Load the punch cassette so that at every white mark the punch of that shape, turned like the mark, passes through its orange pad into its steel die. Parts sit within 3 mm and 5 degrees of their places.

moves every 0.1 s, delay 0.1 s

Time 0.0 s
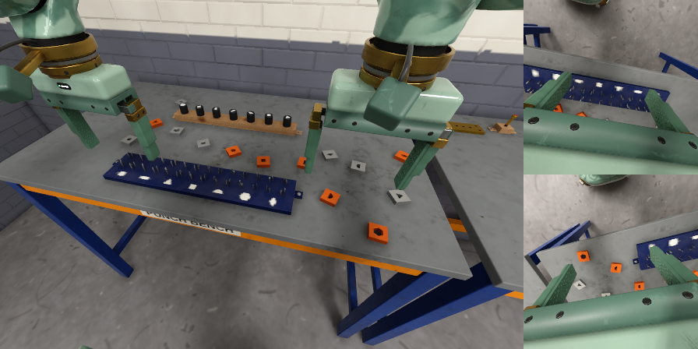C545 R530554302500600499403500525110e595501267 L441557320500600500403500526110e380511282 E515545

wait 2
B503501500
B506503501
R500500501 L500500501 B508504501
B510505501
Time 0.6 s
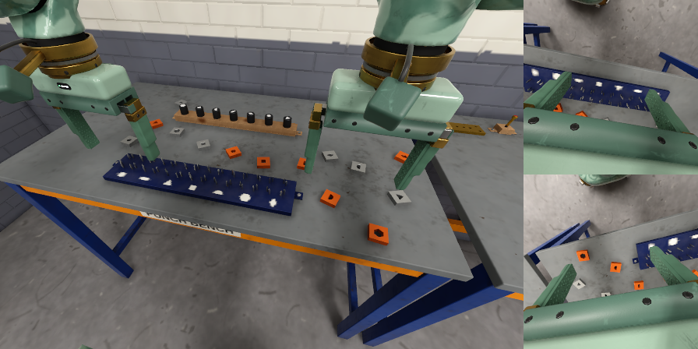C545 R530554302500600499403500525110e595501268 L441557320500600500403500526110e380511283 E515545

B513507501
B516508501
B518508501
B520509502
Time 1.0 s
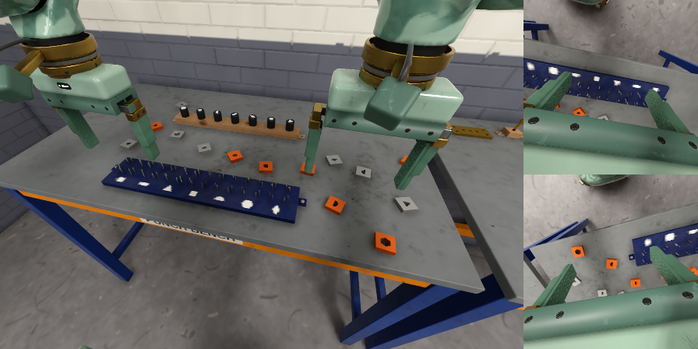C545 R530554302500600499403500525110e595501268 L441557320500600500403500526110e380511282 E515545

B522511502
B523512502
B525512502
B526512502
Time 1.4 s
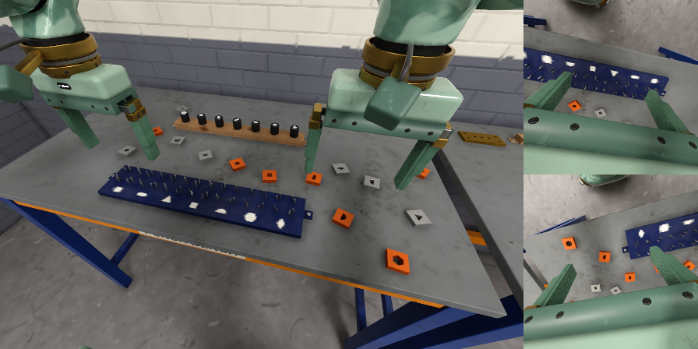C545 R530554302500600499403500525110e595501268 L441557320500600500403500526110e380511282 E515545

B527513503
B527513503
B527513502
B528514502
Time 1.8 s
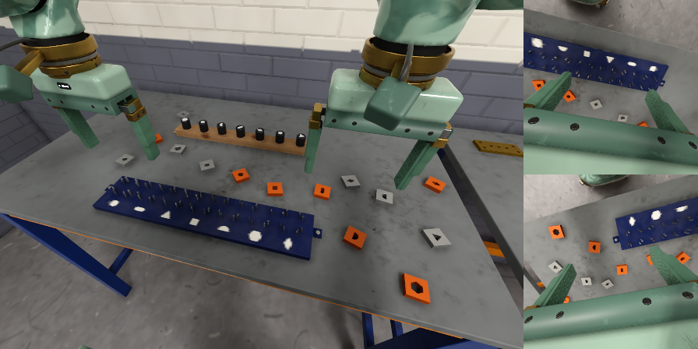C545 R530554302500600499403500525110e595501267 L441557320500600500403500526110e380511282 E515545

B527514503
B526513503
B526512502
B526512502
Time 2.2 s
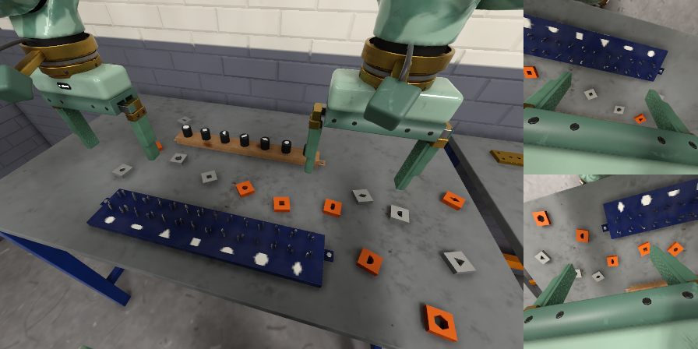C545 R530554302500600499403500525110e595501267 L441557320500600500403500526110e380511282 E515545

B523511502
B521510502
B520510502
B518509501
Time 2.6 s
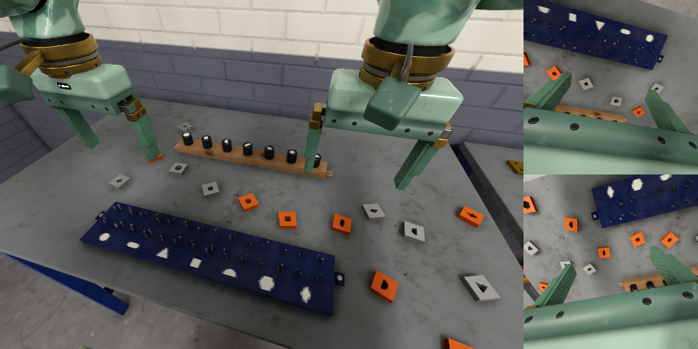C545 R530554302500600499403500525110e595501267 L441557320500600500403500526110e380511282 E515545

B516508501
B514506501
B511505501
B508504501
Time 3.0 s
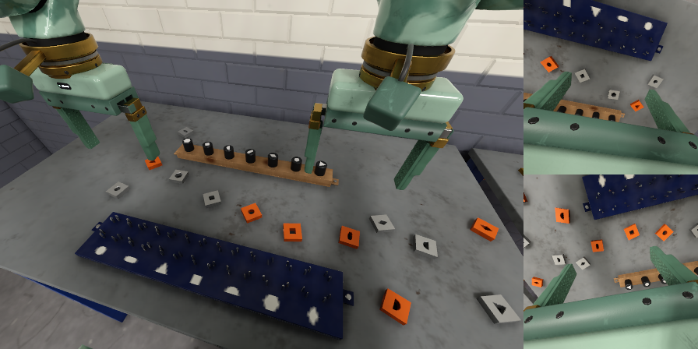C545 R530554302500600499403500525110e595501267 L441557320500600500403500526110e380511282 E515545

B506503501
hold
hold
hold
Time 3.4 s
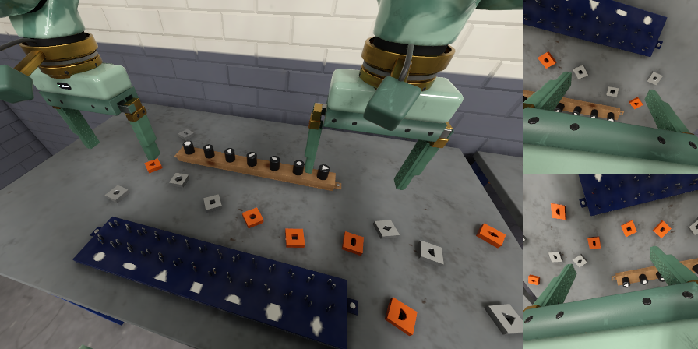C545 R530554302500600499403500525110e595501267 L441557320500600500403500526110e380511282 E515545

E497501
E481505
E457511
E441516
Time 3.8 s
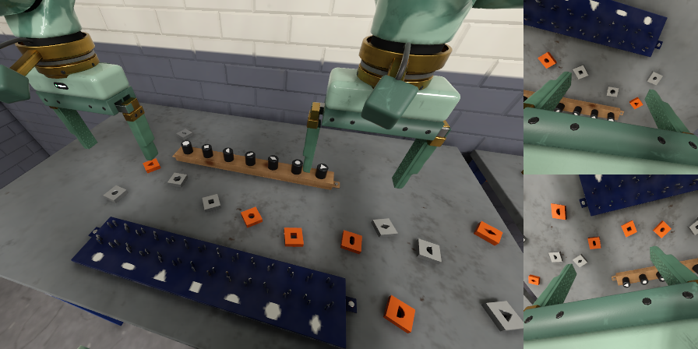C545 R529554303500600499403500523110e594501269 L439557319500600500403500524110e379510280 E514545

E445515
hold
hold
hold
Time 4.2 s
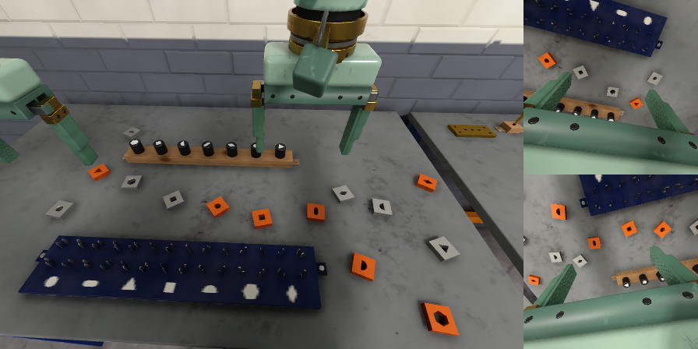C548 R512553308500600499400500501110e583500290 L421556304500600500400500502110e371509253 E501548

hold
hold
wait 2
R508505504500507500460 L491504502500501500460
R516512509500515500460 L481510504500502500460e492521499
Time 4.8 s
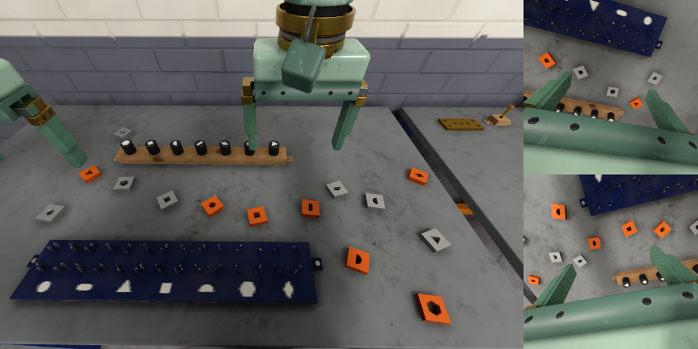C549 R511553308500600499400500499110e582500291 L420556303500600500400500501110e371509251 E500549

R523522514500522500461 L473520507500503500460e487533496
R527531517500527500500 L467528509500503500500e488533493
R530537519500530500500 L464534509500504500500
R531539519501530500500 L463537509501504501460
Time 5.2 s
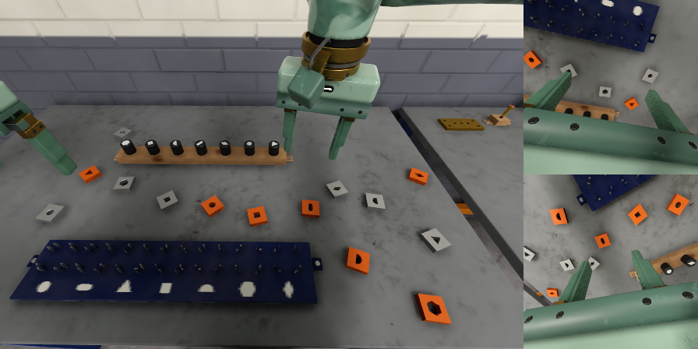C549 R520562314500600499404500530060e590506292 L409564305500600499400500504106e366521249 E500549

R531541518501529500500 L464538509501504501485
R530542517500529500500 L464539509501503500500
R530543518500529500500 L464540509501503500500
R529541517501527500500 L466540509501504501500
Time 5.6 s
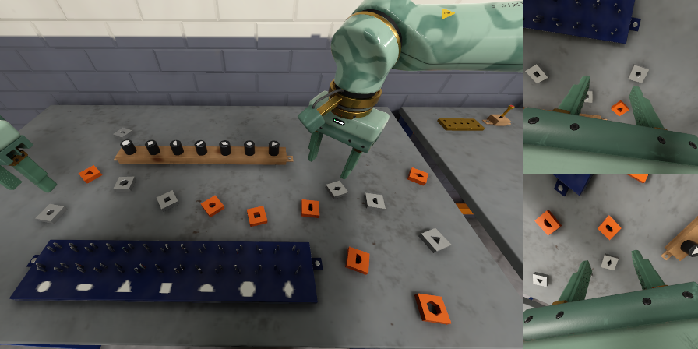C549 R533580322500600499427500568060e599517292 L393580309501600499401501510060e363531244 E500549

R527540515501525500500 L469538508501504501500
R522535513501521500500 L474534507501503500500
R516529510500516499500 L481528505501502500500
R510521506500510500500 L488520504
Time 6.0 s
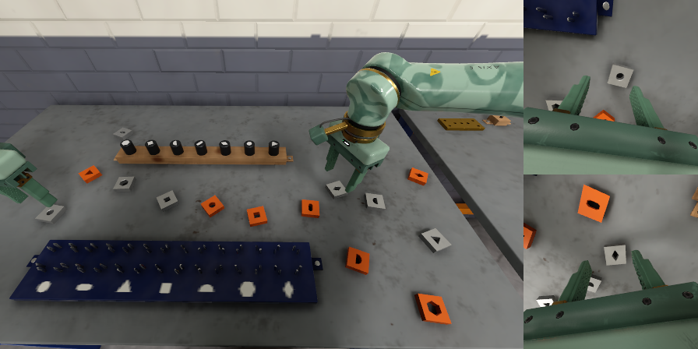C549 R545598330500600500460500591060e605529290 L378598312501600499401501515060e362536243 E500549

R505511503501505500500 L494511502
hold
R500499499
hold
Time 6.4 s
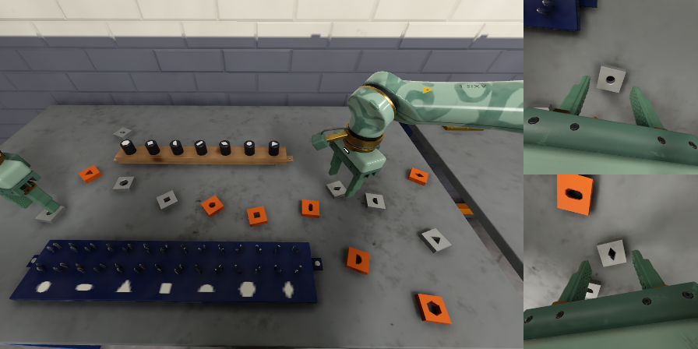C549 R547603331500600500466500594060e606531290 L376603313500600500401500516060e362536243 E500549

hold
hold
hold
L501499500
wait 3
R499507501 L500508499500502500500
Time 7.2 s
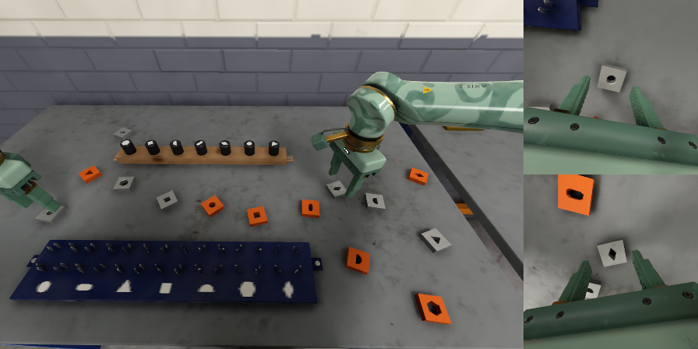C549 R547603331500600500466500594060e606531290 L376602313500600500401500516060e363536244 E500549

R499514502500499500500 L499516499
R499517502 L499518499
R500515500 L500515499500501500500
R500509499 L500509499
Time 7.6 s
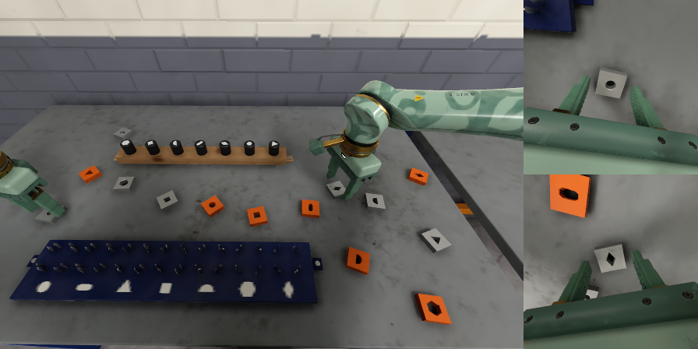C549 R547608332500600500465500594060e605535291 L376609313500600500402500518060e363537245 E500549

hold
hold
R500499500 L500499500
R500499500500500500471 L500499500501500500471
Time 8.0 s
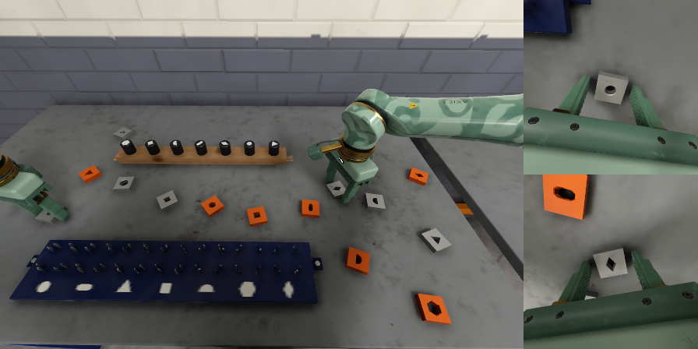C549 R546610332500600500465500594060e605535291 L376610313500600500402500519060e363537245 E500549

hold
hold
hold
R500498499
R499492498500499500500 L500494499
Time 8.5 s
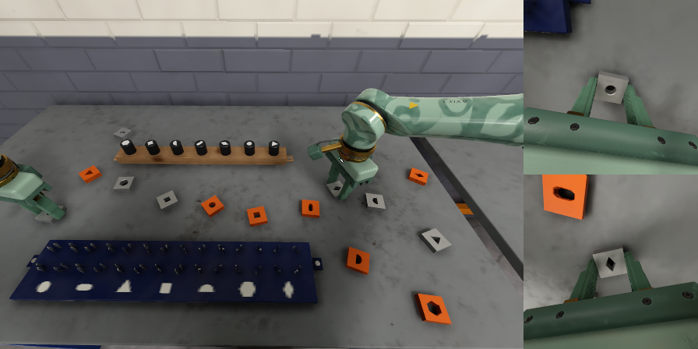C549 R546610332500600500465500594040e605535291 L376610313500600500402500519040e363537244 E500549

R497484495500497500500 L501488498
R489479486500490500500 L506482493500498500500
R481477475500481500500 L512479487
R473479465500474500500 L517479480499497500500
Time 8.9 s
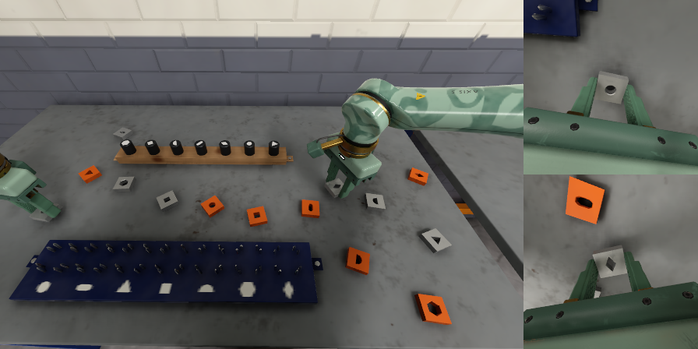C549 R543603328500600500455500589040e605532291 L378605311500600501401500517040e362537242 E500549

R468481460500470500500 L521481475499496500500
R467485458500468500500 L523485473500495500500
R466488456499466500500 L524488472499495500500
R465492455499466500500 L525491471499495500500
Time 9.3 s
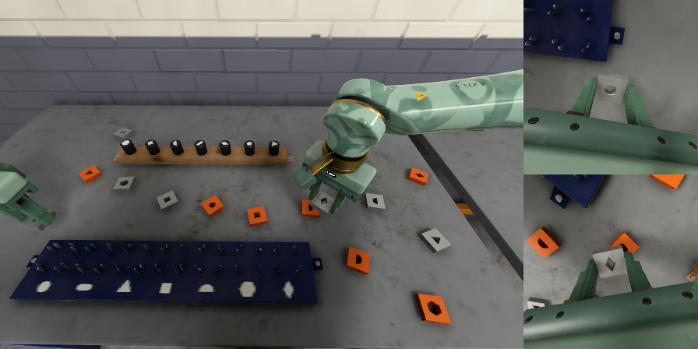C549 R528596308500600501417500555040e598525294 L388597300499600501401499510040e361540233 E500549

R465495455500466500500 L526494471499495499500
R468499459500469500500 L524499473499495499500
R472503464499473500500 L520503476499496500500
R479508473499479501500 L515507483499497500500
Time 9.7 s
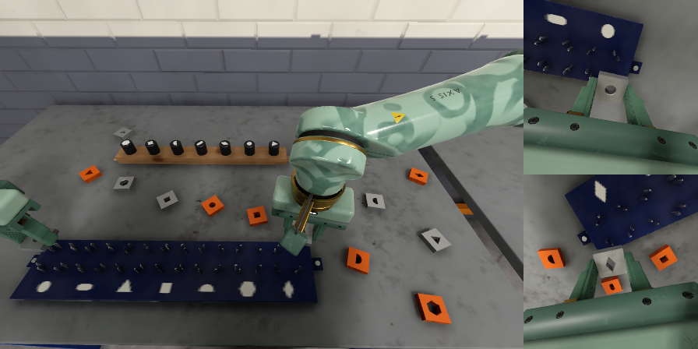C549 R515596291501600500401501513040e585523300 L398596289499600500400499503040e361543227 E500549

R486510483500487501500 L509509490
R493507492500494501500 L505506495500499499500
hold
R500500499
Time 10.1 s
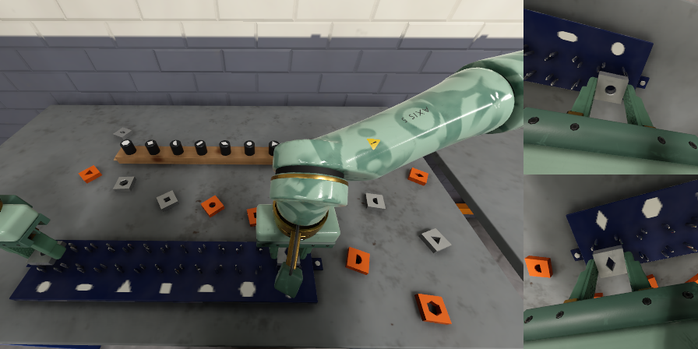C549 R511598286500600500400500500040e580524302 L401599286500600500400500501040e361543226 E500549

hold
R501500500
R501502499 L500501500
R502506498 L500504501
R502511498 L500509501500501500500
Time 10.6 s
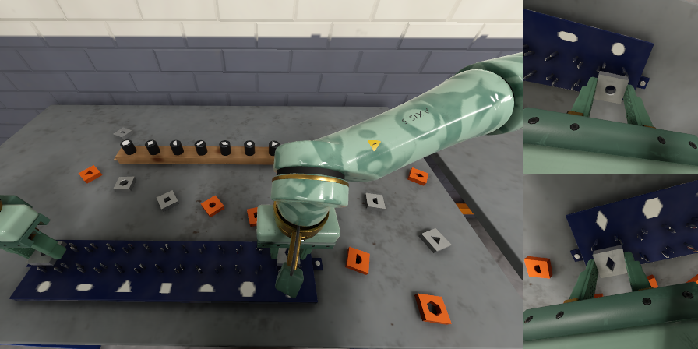C549 R511600286500600500400500500040e580525302 L400600286500600500400500501040e361543226 E500549

R501514499 L500514500
R500513499 L500514499
R500511499 L500510499
R500506500 L500505499
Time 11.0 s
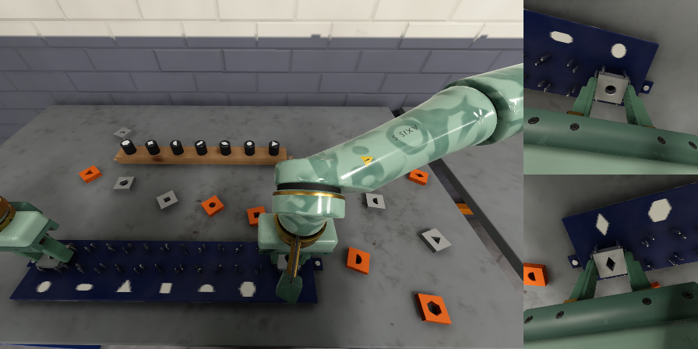C549 R512605286500600500400500500040e580528302 L400605286500600500400500502040e361543226 E500549

hold
hold
R501500499500500500520 L500500500500500500520
hold
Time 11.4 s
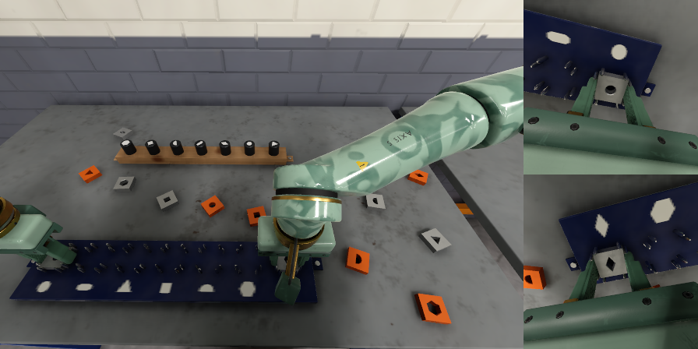C549 R511606286500600500400500500044e579529303 L400606286500600500400500502040e361543226 E500549

R500500500
L500499499
R500498500 L500498499
R500492499 L500491500e501503499
